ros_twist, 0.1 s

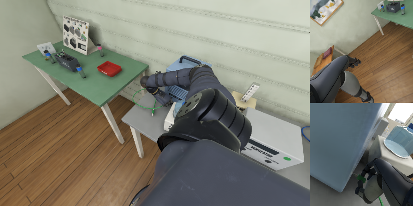R 310 -572 31, -5 -27 -96, -100 5 3, 4, tips 19 33 107, 18 58 108, 6 45 63, -10 43 56, -22 42 51. L 430 218 413, 0 0 -100, -100 0 0, 96, tips 15 12 123, 21 -106 124, 4 -106 125, -13 -107 122, -28 -104 102. Base. Head -58 50. Camera 91 -65 679, 34 -55 -77, -85 -53 0

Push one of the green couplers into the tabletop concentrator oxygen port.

right_twist: {linear: {x: 0.001, y: -0.008, z: 0.004}, angular: {x: 0.00, y: 0.00, z: 0.00}}
right_gripper: {position: 0.000}
right_thumb: {thumb_x: 0.000, thumb_y: 0.000, thumb_z: 0.000}
right_index: {index_x: 0.000, index_y: 0.000, index_z: 0.000}
right_middle: {middle_x: 0.000, middle_y: 0.000, middle_z: 0.000}
right_ring: {ring_x: 0.000, ring_y: 0.000, ring_z: 0.000}
right_little: {little_x: 0.000, little_y: 0.000, little_z: 0.000}
left_twist: {linear: {x: 0.000, y: 0.000, z: 0.000}, angular: {x: 0.00, y: 0.00, z: 0.00}}
left_gripper: {position: 0.096}
left_thumb: {thumb_x: 0.000, thumb_y: 0.000, thumb_z: 0.000}
left_index: {index_x: 0.000, index_y: 0.000, index_z: 0.000}
left_middle: {middle_x: 0.000, middle_y: 0.000, middle_z: 0.000}
left_ring: {ring_x: 0.000, ring_y: 0.000, ring_z: 0.000}
left_little: {little_x: 0.000, little_y: 0.000, little_z: 0.000}
cmd_vel: {linear: {x: 0.000, y: 0.000}, angular: {z: 0.00}}
head: {pan: 0.00, tilt: 0.00}
